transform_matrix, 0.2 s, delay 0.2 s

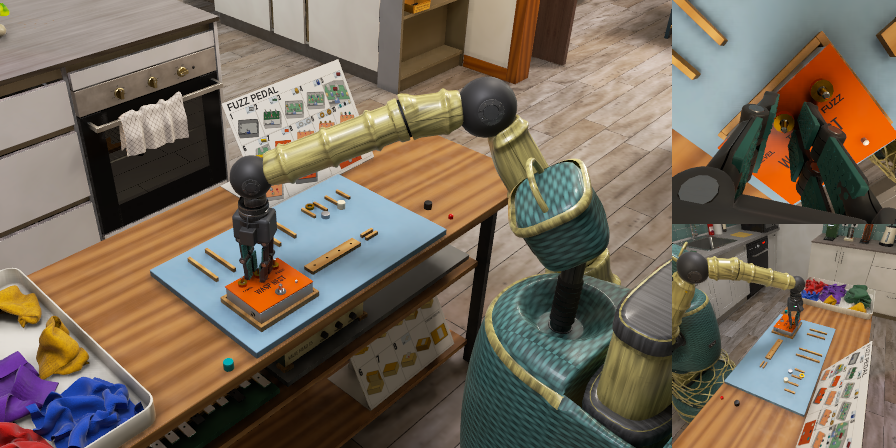R 638 249 84, 0 0 -100, -85 -52 0, 22. Base. Camera -418 999 1080, 60 -56 -57, -68 -73 0
matrix: 0.520 -0.854 0.000 0.638 -0.854 -0.520 -0.001 0.249 0.001 0.000 -1.000 0.084; gripper: 0.022
base: 0.000 0.000 0.000

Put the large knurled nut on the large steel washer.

matrix: 0.490 -0.872 0.002 0.655 -0.872 -0.490 0.000 0.218 0.001 -0.002 -1.000 0.131; gripper: 0.031
